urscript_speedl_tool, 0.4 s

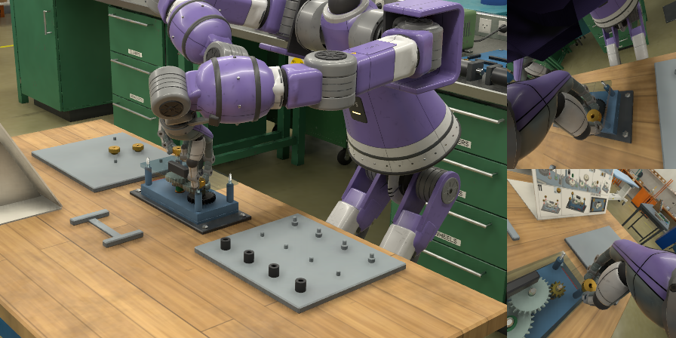R -151 568 1673, 0 100 0, -90 0 43, 17, tips 14 29 124, 24 62 125, 6 62 125, -10 44 55. L -99 567 1488, -2 100 1, -27 1 -96, 18, tips 16 -30 124, 24 -63 125, 5 -62 125, -10 -42 56. Base. Camera 662, 0 34 94, 100 -1 0

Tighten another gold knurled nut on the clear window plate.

speedl(in_tool([-0.001, 0.003, 0.001, 0.01, -0.01, -0.10]), a=5) # right
rq_move(198) # right
set_thumb([-0.007, -0.048, 0.012]) # right
set_index([0.003, 0.027, 0.006]) # right
set_middle([-0.001, 0.024, 0.010]) # right
set_ring([0.000, 0.000, 0.000]) # right
speedl(in_tool([-0.002, 0.000, 0.000, 0.01, -0.01, -0.11]), a=5) # left
rq_move(199) # left
set_thumb([0.003, 0.045, 0.013]) # left
set_index([0.004, -0.028, 0.007]) # left
set_middle([0.000, -0.026, 0.008]) # left
set_ring([0.000, 0.005, 0.000]) # left
set_base([0.000, 0.000, 0.000])
